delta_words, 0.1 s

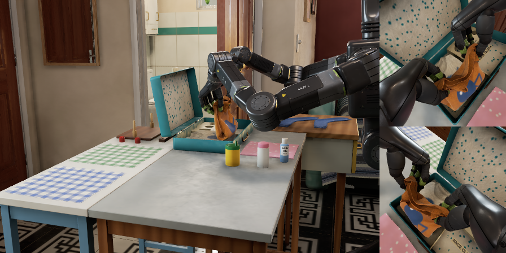R 136 289 1731, 15 93 -33, -99 14 -4, 4, tips 15 32 126, 21 52 126, 4 50 127, -12 48 122, -28 49 110. L 105 296 1635, 33 93 15, 70 -14 -70, 5, tips 16 -37 124, 21 -57 125, 4 -57 125, -13 -52 122, -28 -54 109. Base. Camera 460, 0 22 98, 100 2 0

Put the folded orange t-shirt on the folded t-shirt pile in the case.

R left 18 down 12 away 8 tipnear 1 tipright 1 close 4t501517495i499492497m500493497r500500500l500500500 L left 18 down 11 away 6 tipnear 1 tipright 1 close 5t500491497i499506498m500503499r500500500l500500500 B500500500
